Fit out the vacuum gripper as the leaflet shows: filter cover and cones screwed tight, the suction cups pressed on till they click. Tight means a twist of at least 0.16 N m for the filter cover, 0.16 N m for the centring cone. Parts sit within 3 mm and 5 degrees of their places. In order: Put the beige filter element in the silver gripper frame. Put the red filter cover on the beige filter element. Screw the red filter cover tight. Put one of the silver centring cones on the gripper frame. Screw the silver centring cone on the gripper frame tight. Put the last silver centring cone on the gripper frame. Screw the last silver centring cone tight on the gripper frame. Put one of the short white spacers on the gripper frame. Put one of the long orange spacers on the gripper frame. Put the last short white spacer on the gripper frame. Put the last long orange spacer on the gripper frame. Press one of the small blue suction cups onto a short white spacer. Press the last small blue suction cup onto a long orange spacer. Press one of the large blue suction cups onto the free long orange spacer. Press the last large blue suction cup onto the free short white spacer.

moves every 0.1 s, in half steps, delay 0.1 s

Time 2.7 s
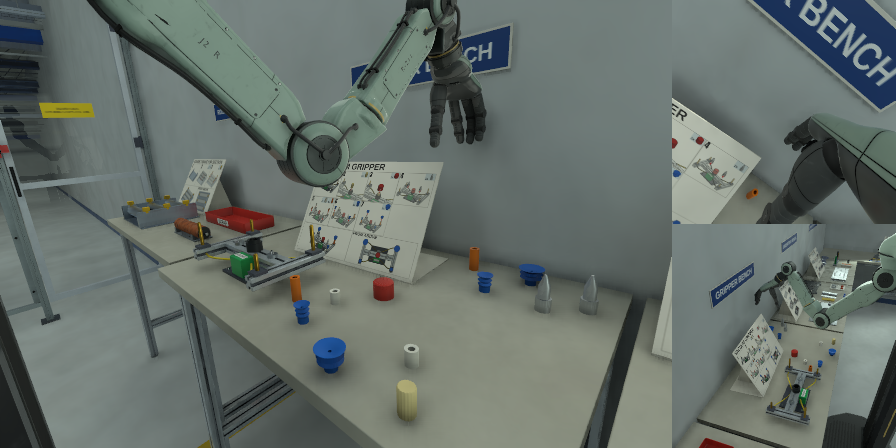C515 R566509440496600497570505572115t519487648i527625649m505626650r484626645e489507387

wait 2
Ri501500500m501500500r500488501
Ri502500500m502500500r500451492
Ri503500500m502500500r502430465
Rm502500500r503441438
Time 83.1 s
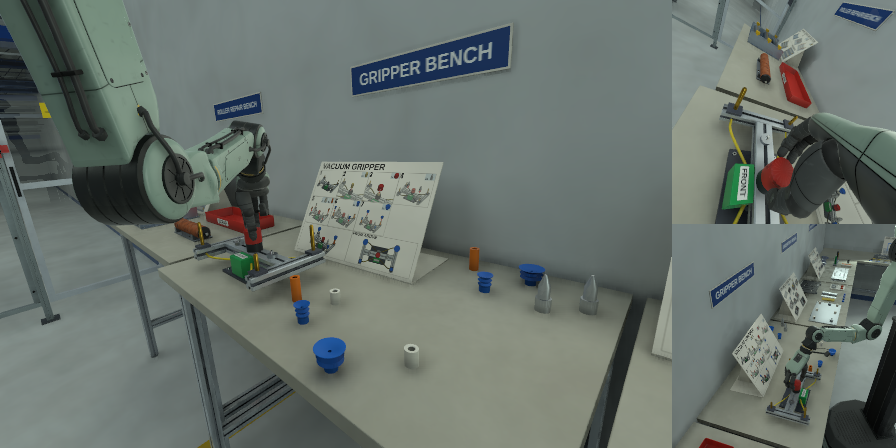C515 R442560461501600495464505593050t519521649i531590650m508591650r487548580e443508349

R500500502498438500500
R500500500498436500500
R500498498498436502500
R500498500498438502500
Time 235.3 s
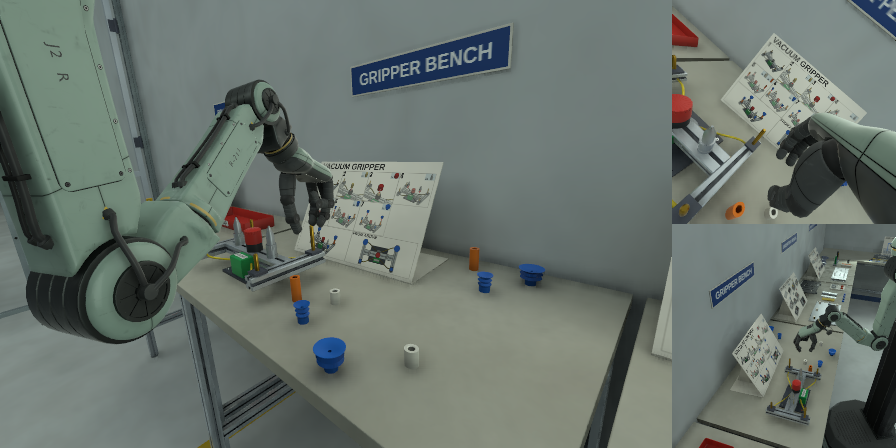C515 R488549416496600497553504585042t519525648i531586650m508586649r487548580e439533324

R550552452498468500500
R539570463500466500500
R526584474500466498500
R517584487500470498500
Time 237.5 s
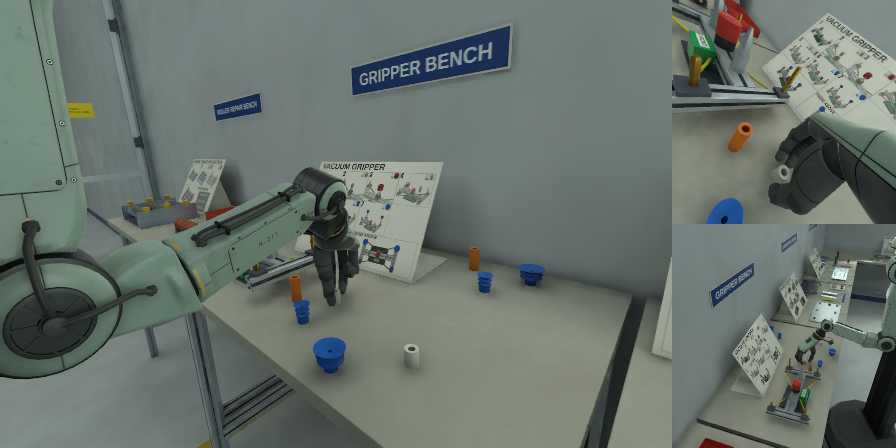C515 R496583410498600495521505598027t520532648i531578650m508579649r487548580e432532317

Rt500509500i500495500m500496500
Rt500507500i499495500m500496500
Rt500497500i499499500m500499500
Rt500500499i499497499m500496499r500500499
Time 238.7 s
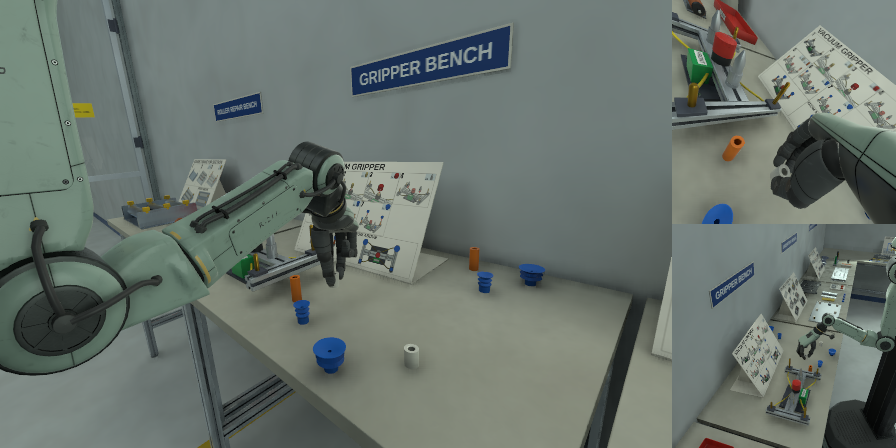C515 R496572410498600496521505598013t520538648i531570650m508571650r487549571e434532318

Rt500511497i499495498r500501497
Rm500494497
R500496500
R498472502i499495499r500502498
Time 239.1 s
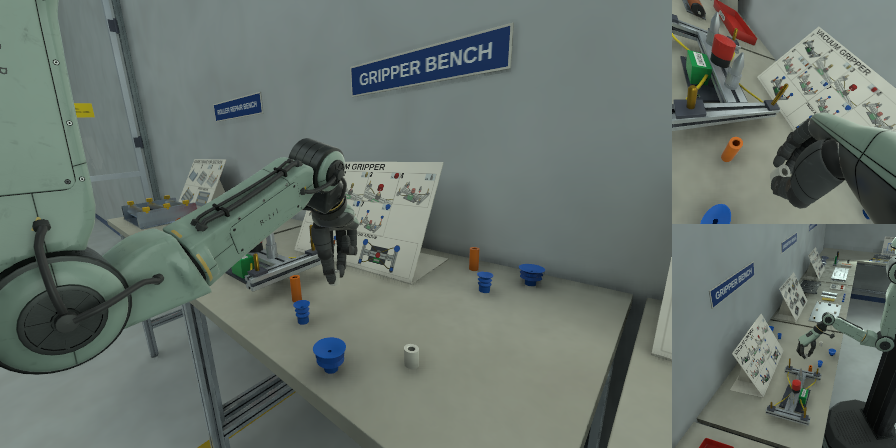C515 R496571410498600496521505598013t520539648i531569649m508571650r487550569e434532318

R497444506
R487424517
R476414530500498500500
R464420547500494500500
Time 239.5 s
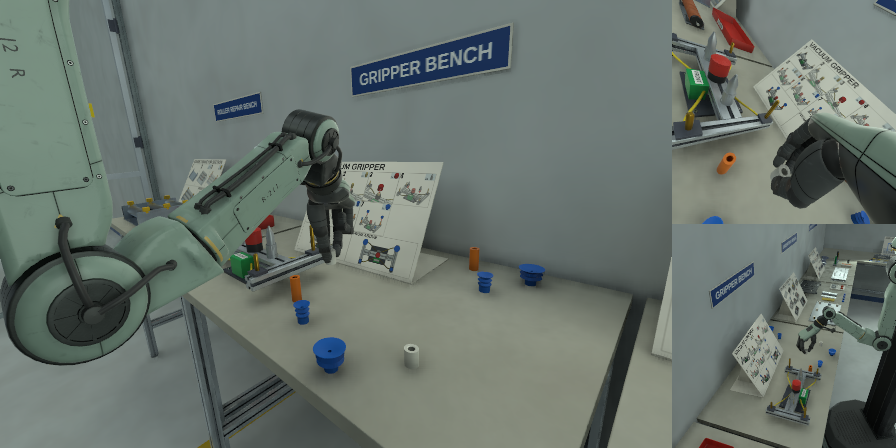C515 R492553415499600496520504598013t520539648i530569650m508571649r487552567e438533323

R453436564498494502500
R444456577498494502500
R439474585500492502500
R439490587502492502500
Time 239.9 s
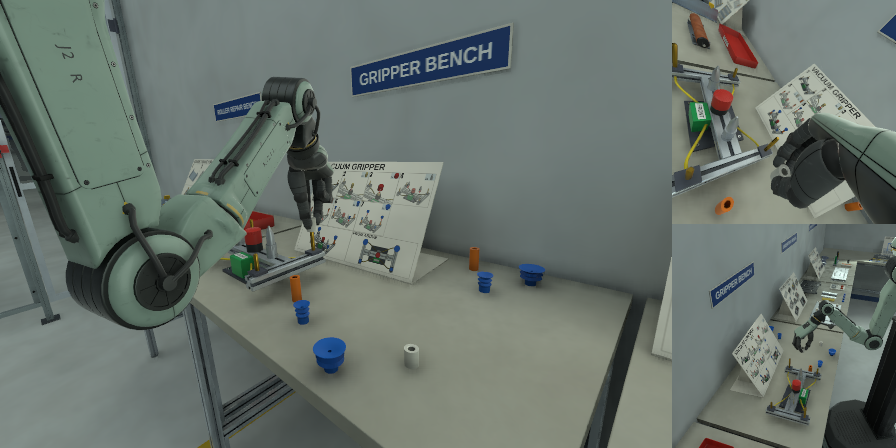C515 R481545430498600495516505599013t520539648i530569650m508571649r487552567e445532335

R439500587502492500500
R439502587502492500500
R439502587502492502500
R439504587502492502500
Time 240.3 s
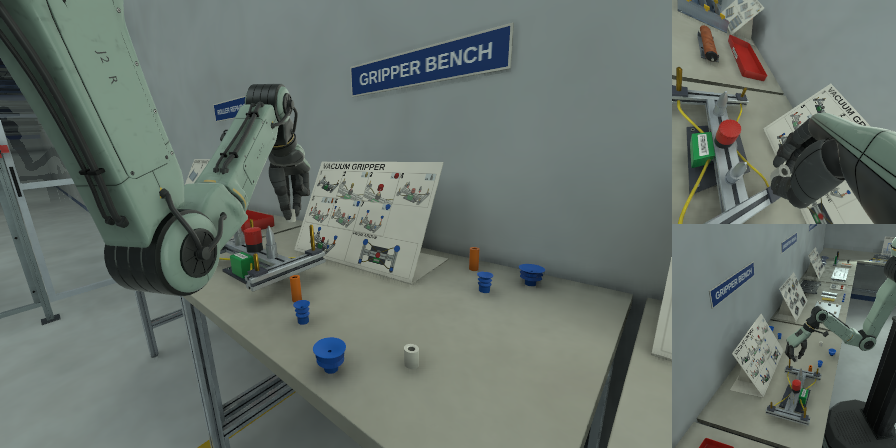C515 R467545449499600495510505599013t520539648i530569650m508571649r487552567e446530348

R439506587502492500500
R437506587502492500500
R437504587502492502500
R437504585502492502500
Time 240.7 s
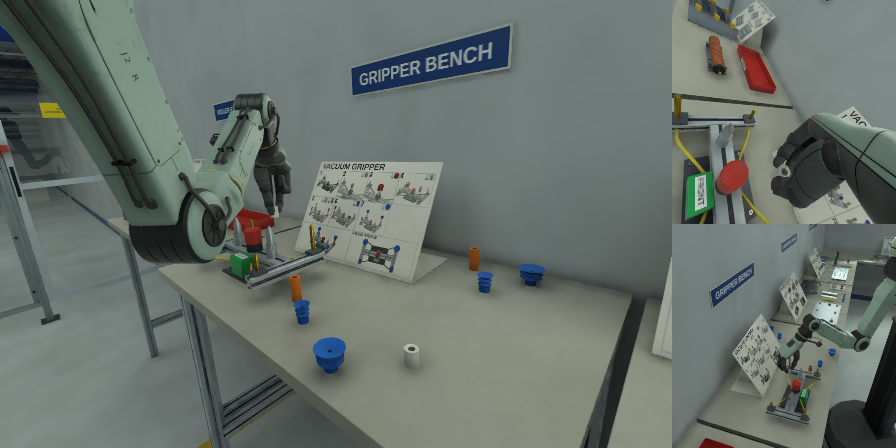C515 R453546469499600494504506600013t520539648i530569650m508571649r487552567e444525362

R439504585502492500500
R439506585502492500500
R439508585502492502500
R441512583504492502500
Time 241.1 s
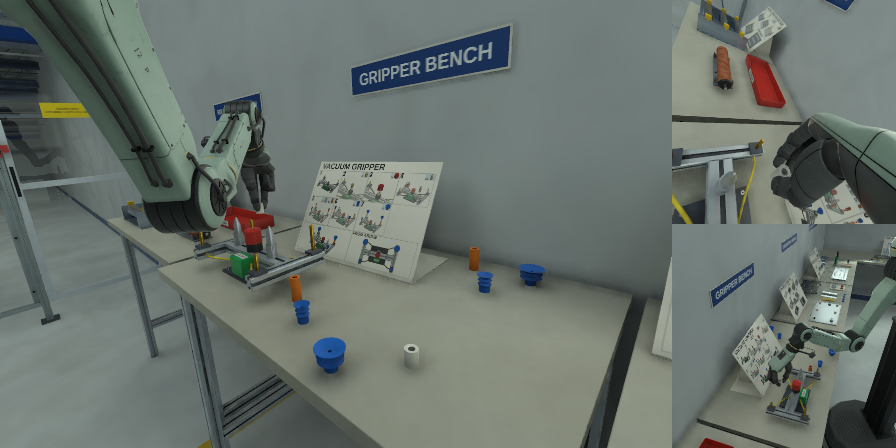C515 R438548490499600494497506600013t520539648i530569650m508571649r487552567e440517377

R446516577504494500500
R462524555502496500500
R479530532
R493522513
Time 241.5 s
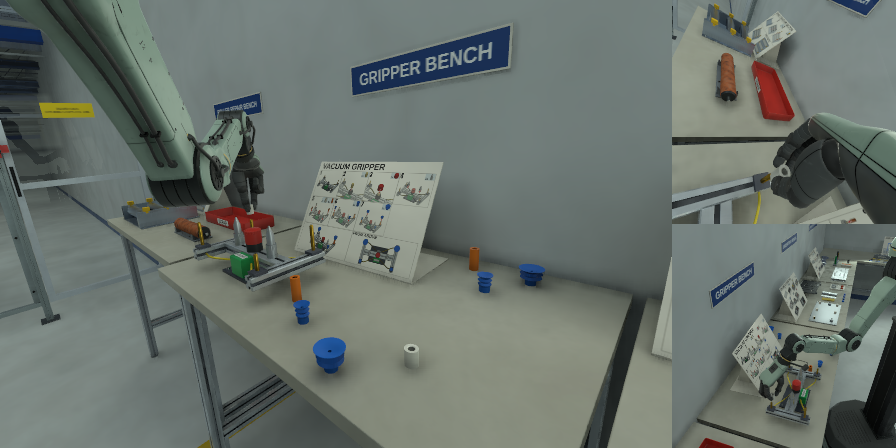C515 R430552501499600494494506600013t520539648i530569650m508571649r487552567e437511387

Rt499511497
hold
hold
R502506502502498500500
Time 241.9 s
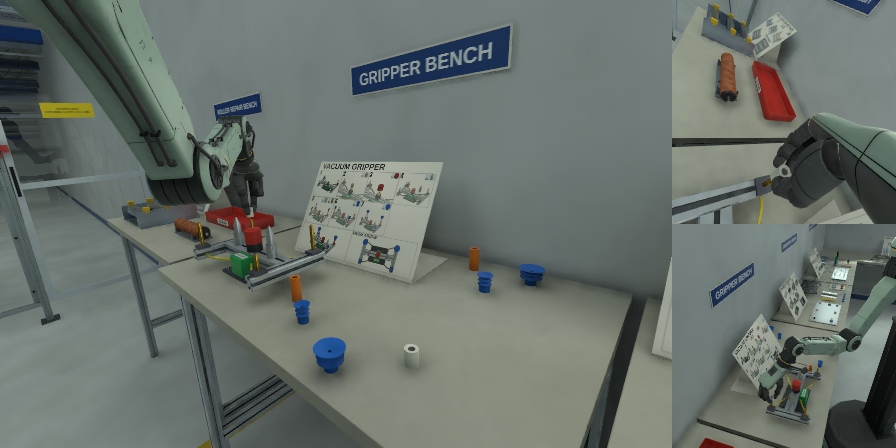C515 R430553501499600495494505600013t519539648i530569650m508571650r487552567e437511386

R504512502
R504516500
R502518500
R502524500
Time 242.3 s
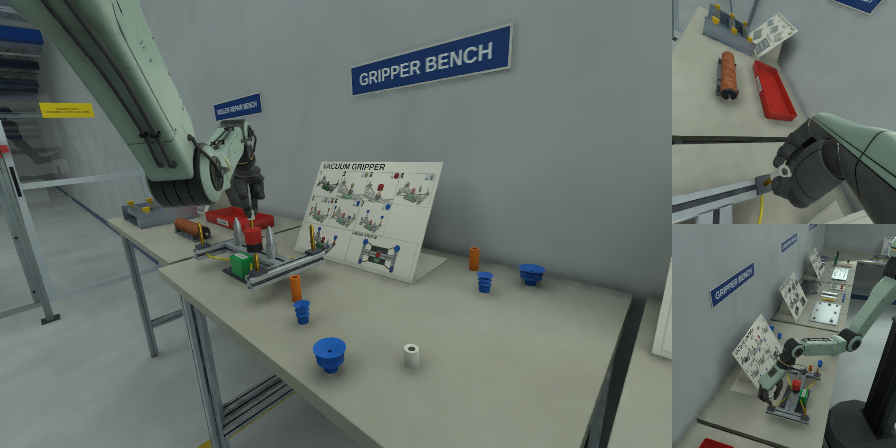C515 R430557501499600495493505600013t519539648i530569650m508571650r487552567e437512385

R502532500
R502538498
R502536498
R502522498
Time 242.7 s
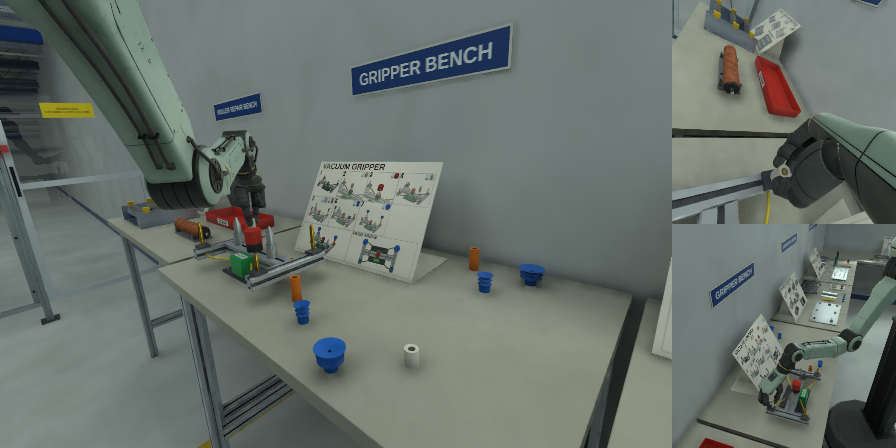C515 R431564501499600495493505600013t519539648i530569650m508571650r487552567e437513384

R502508500
hold
hold
R502500500500502500500t500508498i500497499m500495498
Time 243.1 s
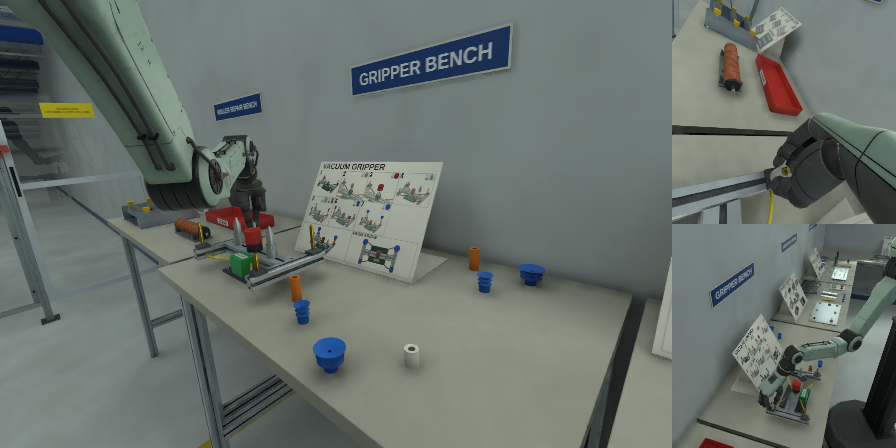C515 R431565501499600495493504600013t519539648i531569650m508571649r487552567e437513384

Rt500503500i500499500m500498500
Rt500499500i500501500m500501500
hold
R502502500500502500500i499501500
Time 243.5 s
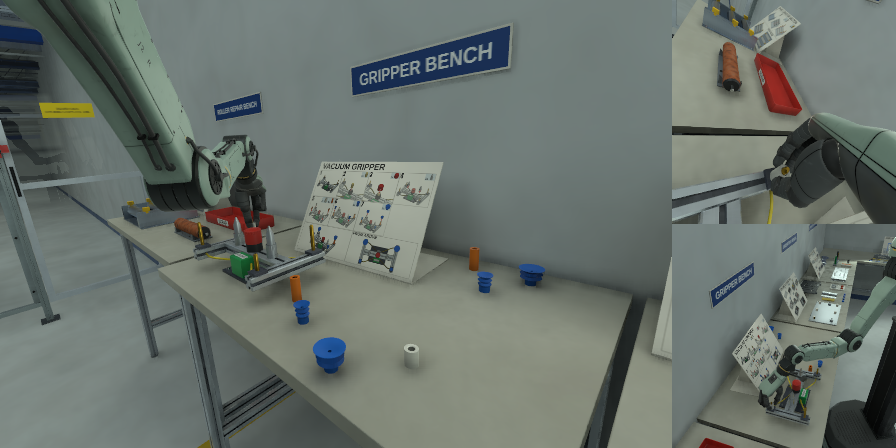C515 R431565501499600495494504600016t519537648i531571650m508573650r487552567e437513384

R502496500t500499500m500501500
R504474498500500500500t500497500i500503500m500503500
R511452493500498500500t500492500i500509499m500508500r500498504
R541446481500500500500t500492500i500513499m500509500r500498506
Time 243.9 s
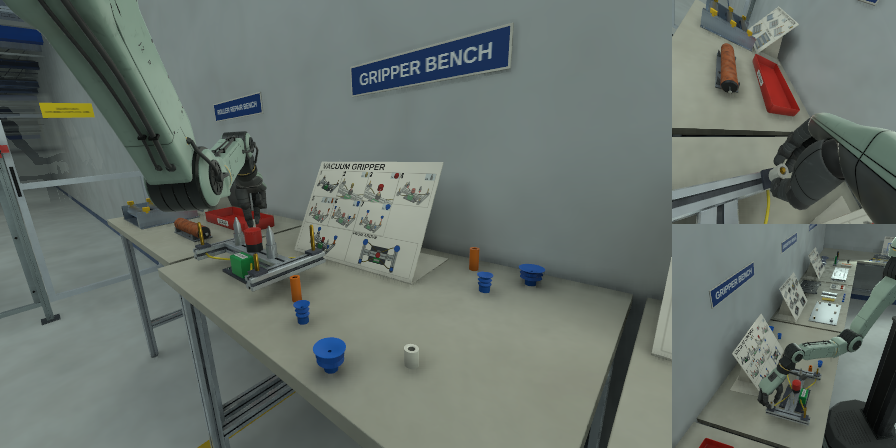C515 R432560501499600496494504600023t519534648i531576650m508576650r487552568e438513384

R570450470500504500500t500495500i500512499r500499506
R586452467498506500500t500499500r500499507
R592454466498504500500i500499500r500499506
R594462466498504500500r500498505
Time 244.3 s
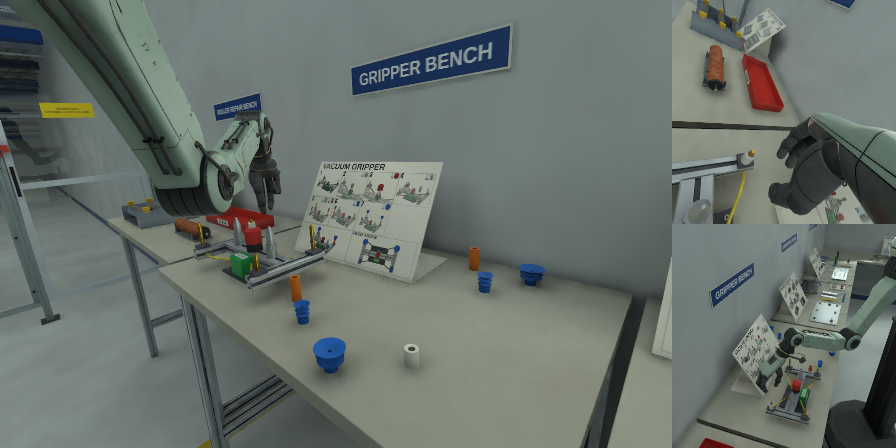C515 R452548492499600496498504600036t519529648i531586649m508583650r487549578e445516380

R594466466498506500500i500496500
R593464464498506500500
R591462464498506500500r500500501
R594462466498506500500
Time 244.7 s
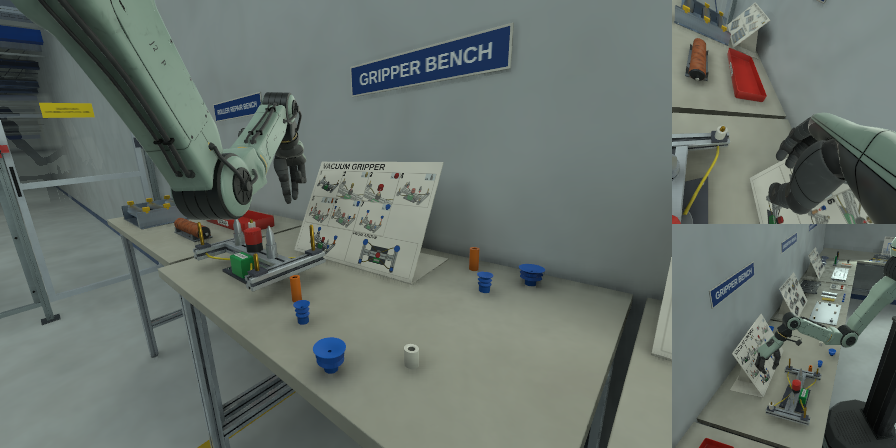C515 R470541485499600496502504600035t519529648i531583649m508583650r487548579e453516378

R594464466500506500500
R594466466500506500500
R591466464498504500500
R593466464498504498500
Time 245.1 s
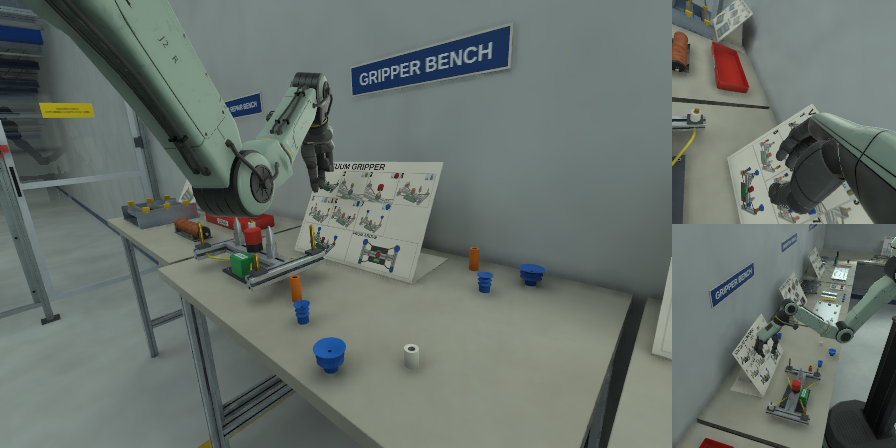C515 R491533477498600496506504600035t519529648i531583649m508583650r487548580e462515377

R593468464498506498500
R589468465500506500500
R588466467500506500500
R588466467498506500500
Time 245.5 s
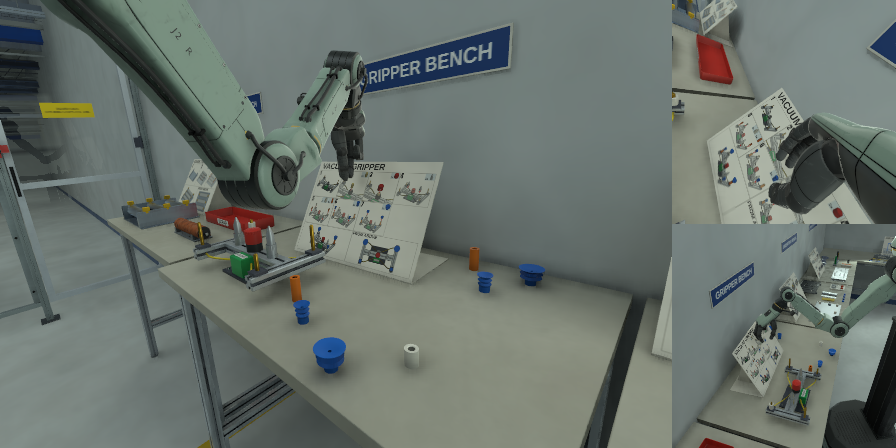C515 R511526469498600496510504599035t519529648i531583649m508583650r487548580e472512376

R590466467498506500500
R593468464500506500500
R595468462500506498500
R593464462500506498500
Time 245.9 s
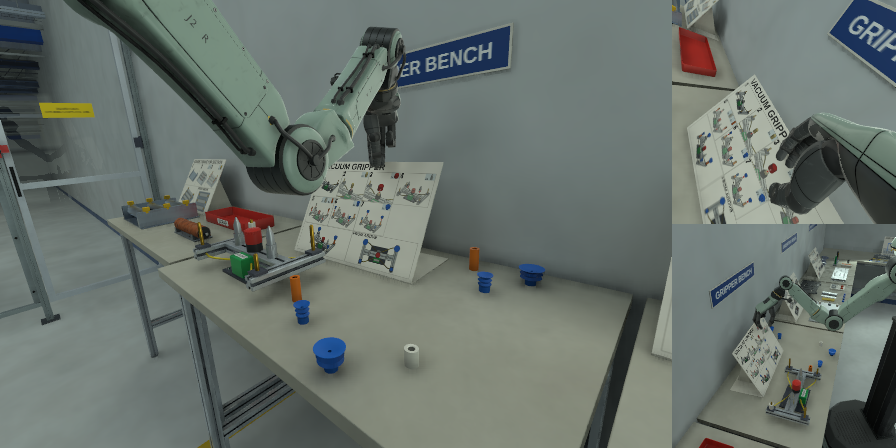C515 R532518461498600496515504599035t519529648i531583649m508583650r487548580e484506376

R591464464500506500500
R589464465500506500500
R589466465500506498500
R591472464500506498500
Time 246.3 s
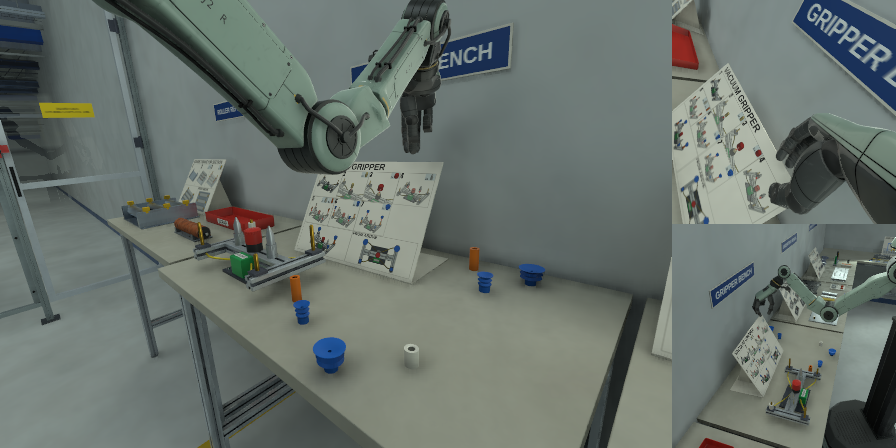C515 R552511453498600496519504598035t519529648i531583649m508583650r487548580e496499374

R593484464500506500500
R590512467500506500500
R582542467
R564570473500504498500
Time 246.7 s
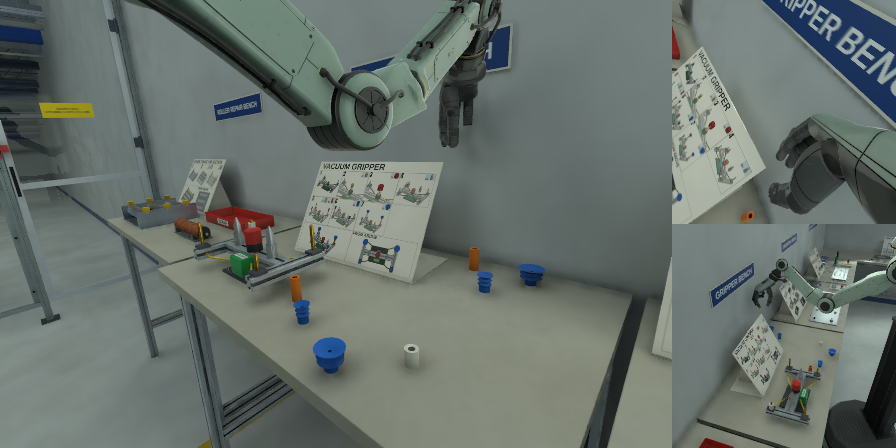C515 R572513445497600496522505597035t519529648i531583649m508583650r487548580e506492370

R547588480
R531596489500502498500
R521600492500502498500
R514602495
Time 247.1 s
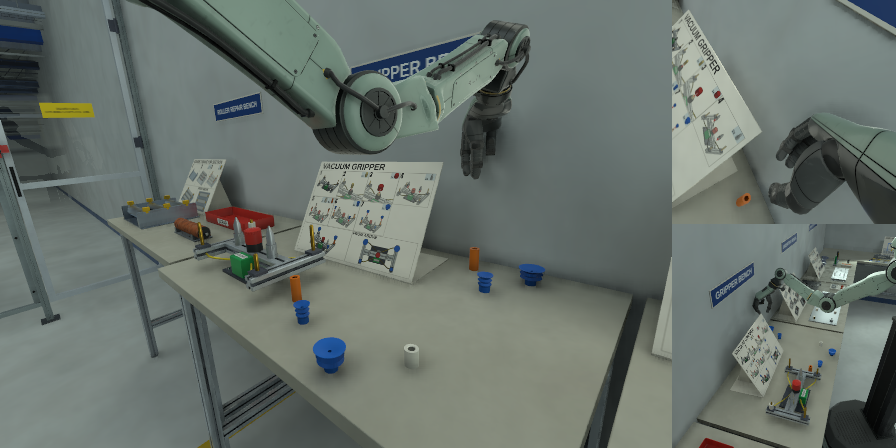C515 R581533442497600495524505597035t519529648i531583649m508583650r487548580e506495366

R510604497502502498500
R506606498
R504602498
R502590500
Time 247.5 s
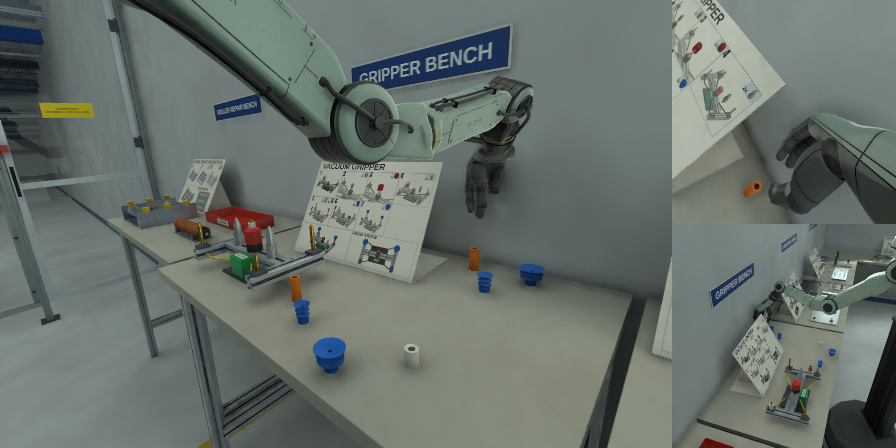C515 R583556441497600496525505597035t519529648i531583649m508583650r487548580e505497364

R500574502
R498544504
hold
hold
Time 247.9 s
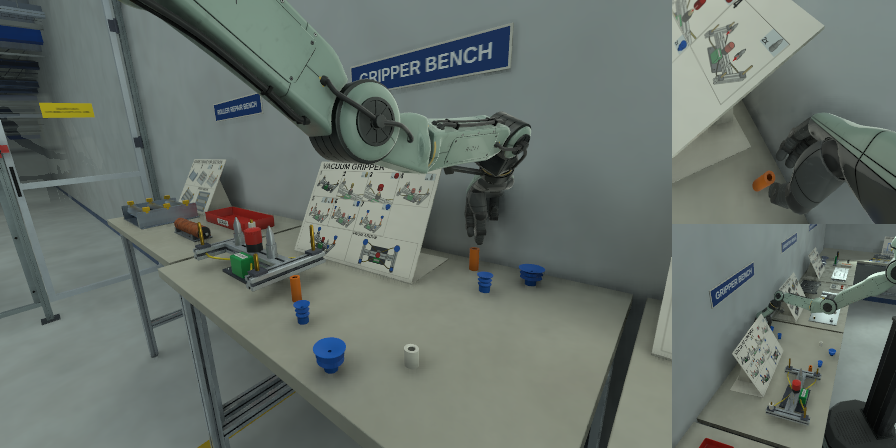C515 R583566441497600496525505597035t519529648i531583649m508583650r487548580e505497365

hold
hold
hold
R496526500t500501500i500499500m500499500
R492550499t501504499m500498499r500500499
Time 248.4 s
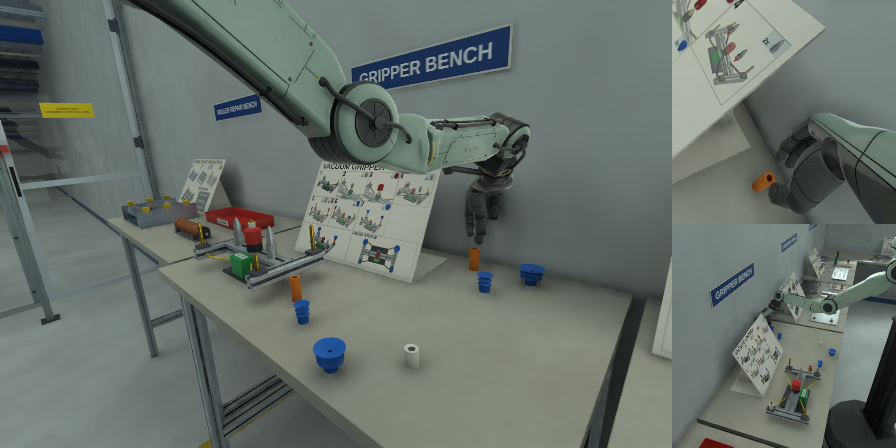C515 R583567442498600496525504597035t519529648i531583649m508583650r487548580e505497365

R494556498t500500501i500501500m500499500r500501500
R498546500t500501500i500501500m500499500r500500499
R500526500t501508499i500497500m500496499r500500498
Rt500501500i500499500m500501500r500499500
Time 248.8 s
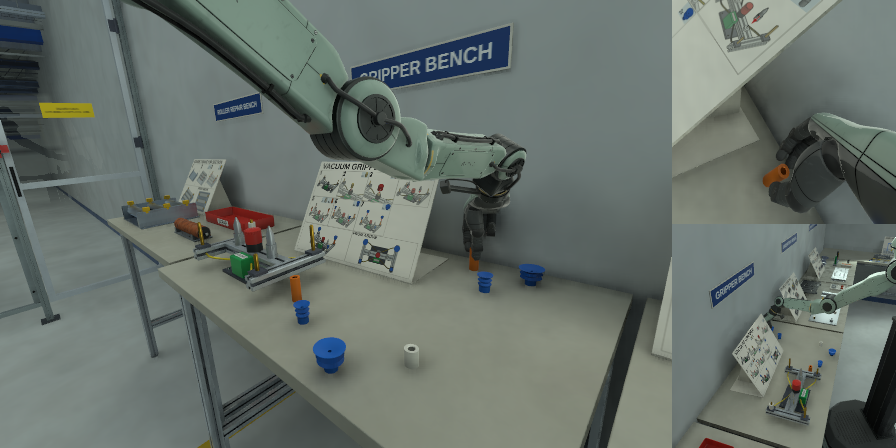C515 R582578441497600496525505597032t519531648i531583649m508581649r487549579e506495366

Rt500498501r500500501
hold
Rt500498500
hold
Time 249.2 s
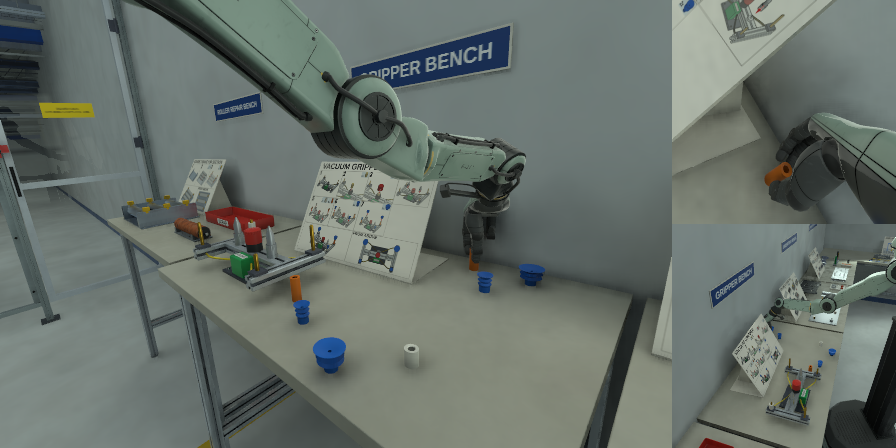C515 R582578441498600496525504597032t520531649i531582649m508582649r487548580e506496365

Rt500505500i500498501m500497501
Rt500508500i500495500m500494500
Rt500510500i500491500m500491500
Rt500504500i500495500m500495500
Rt500504500i500496500m500495500
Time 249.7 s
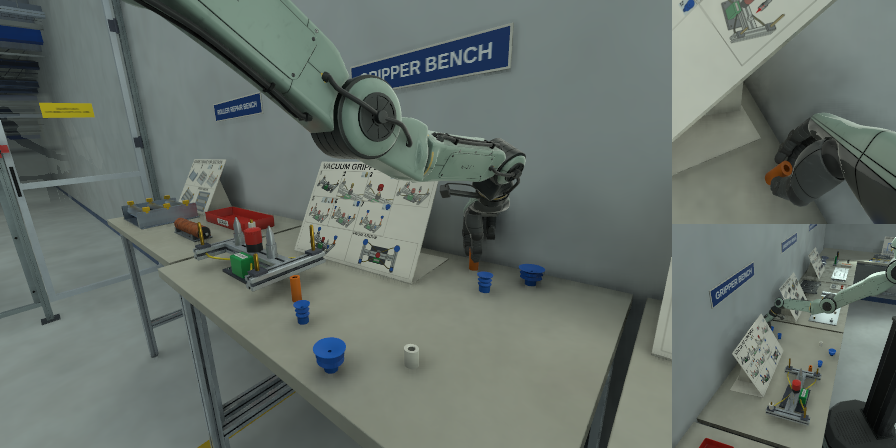C515 R582578441498600496525504597017t520539649i531575650m508575650r487548580e506496365

Rt500499500m500499500
Rt500504499m500498499r500500499
Rt501509497i499497499m500497498r500500496
Rt501512497i499496499m500495498
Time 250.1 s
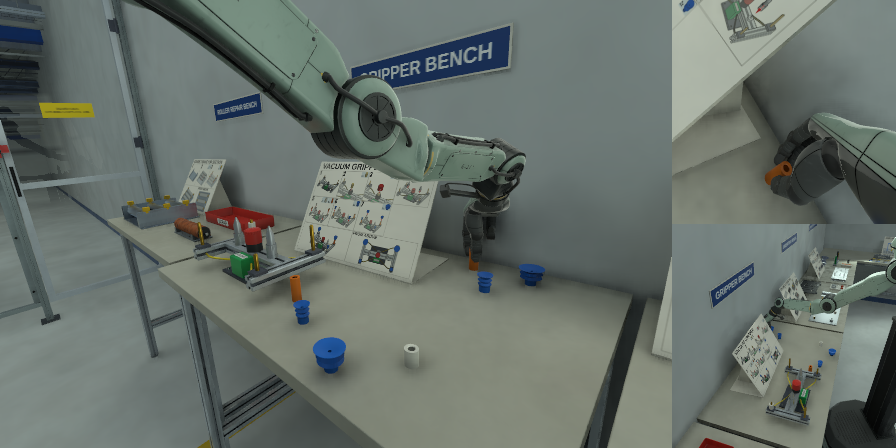C515 R582578441498600496525504597015t520540649i531574650m508573650r487549578e506496365

Rr500500496
R498490500t500507498r500500497
R498470498r500500497
R498452500r500501497
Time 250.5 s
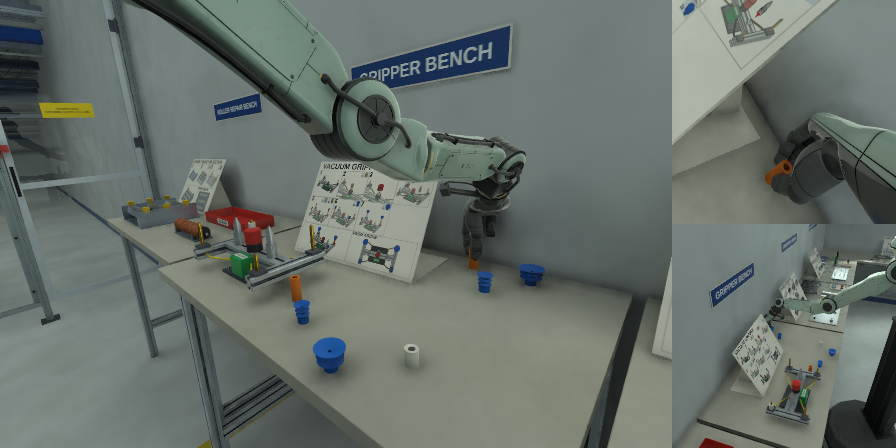C515 R582575441498600496525504597014t520541648i531574650m508573650r487549574e505497365

R500442500t500508498r500501497
R500456500t500510497i499495498r500501497
R500480500t500511497i499494498m500495498r500501497
R500496502r500501497
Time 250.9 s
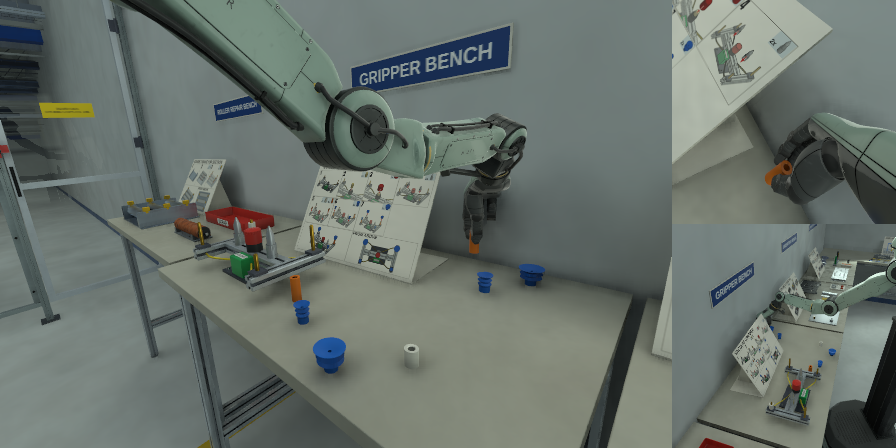C515 R582566441498600496525504597013t519541648i530573650m508573650r487550570e503499364

Rt501508498i500496499m500496499r500501498
Rr500501499
R498484498
R496458494m500496498
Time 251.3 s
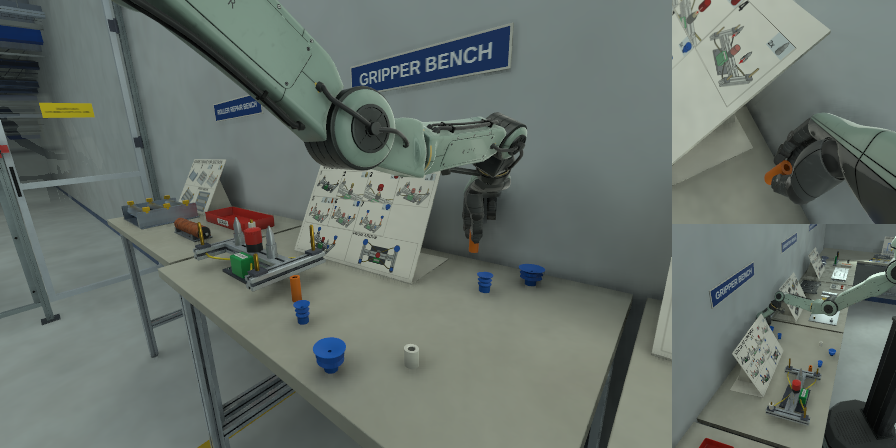C515 R582565441498600496525504597013t520541648i531573650m508573650r487551568e503499364

R485444487
R470446474498500500500
R459452467t501510497i499495499m500495498
R451462460498502502500t501511497
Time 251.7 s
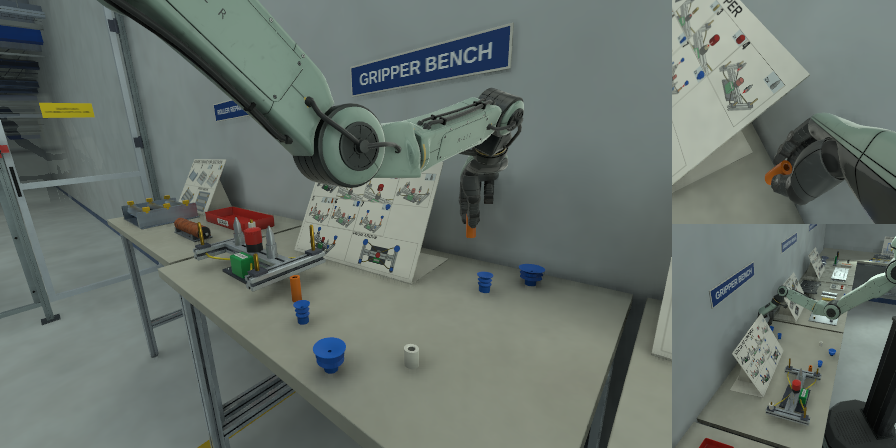C515 R576553436498600496525504597013t520541648i531573650m508573650r487551568e498506360

R440476451i499494498
R430486448
R414490457500502502500
R401490472
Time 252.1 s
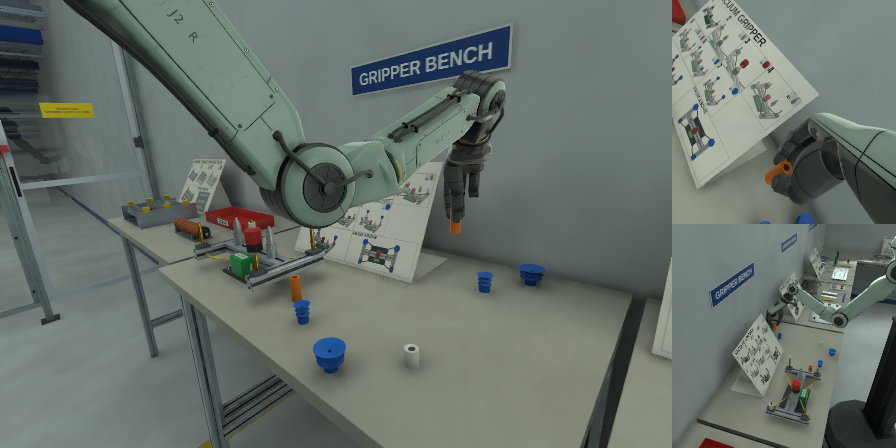C515 R560548426498600496527504596013t520541648i531573650m508573650r487551568e485517352

R395486490
R392484507498502502500
R393484519
R392484525
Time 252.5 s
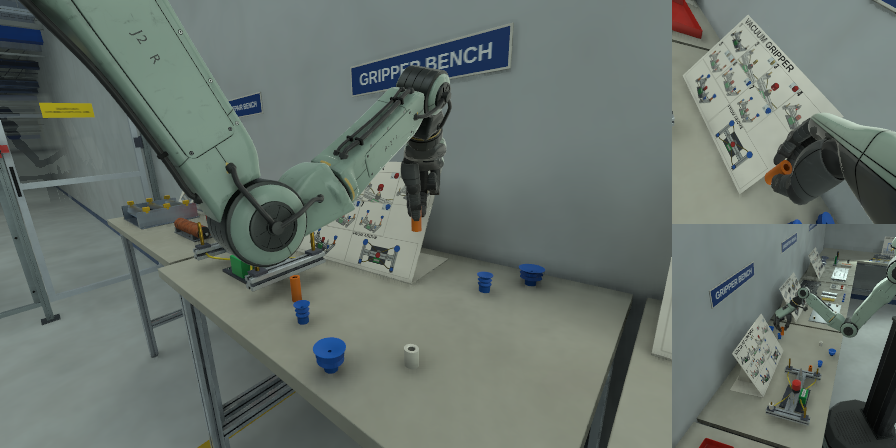C515 R537545427498600496528504596013t520541648i531573650m508573650r487551568e470525348

R394482533498502502500
R397482537
R399482536
R401484536500502502500
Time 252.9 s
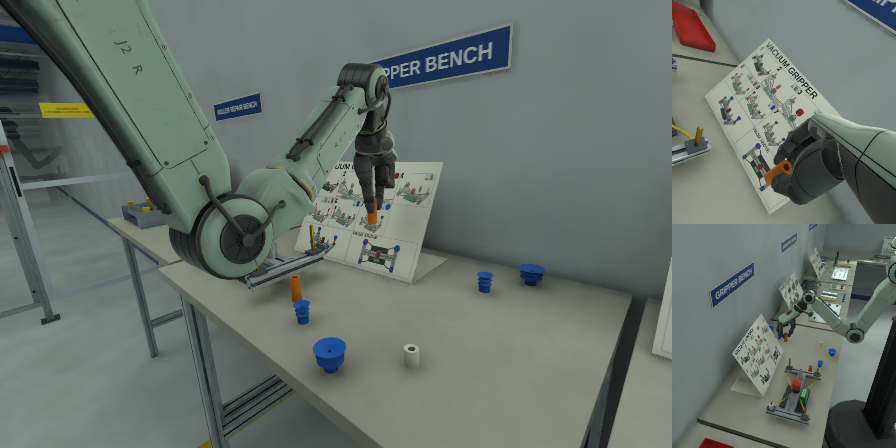C515 R511540435498600496530505595013t520541648i531573650m508573650r487551568e460527348

R403488536
R403492536
R403496538500500502500
R411500535500502502500
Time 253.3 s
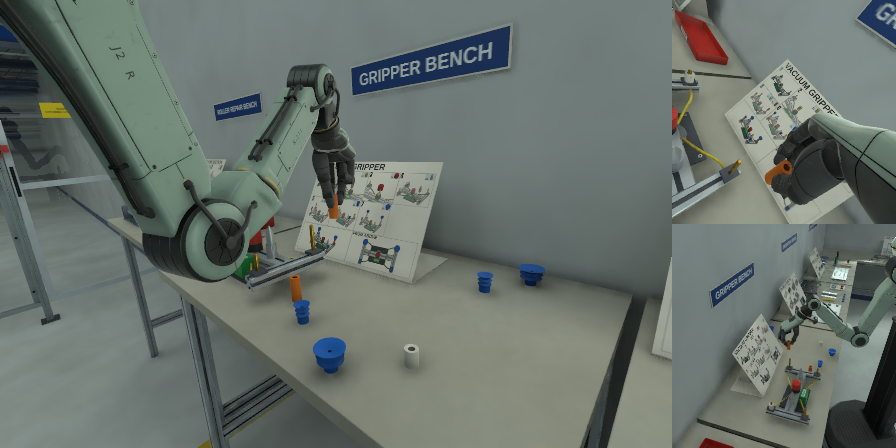C515 R492539442498600496531505595013t520541648i531573650m508573650r487551568e452528350

R438514523
R465522513
R486514505
Rt501507498i499496499m499496499
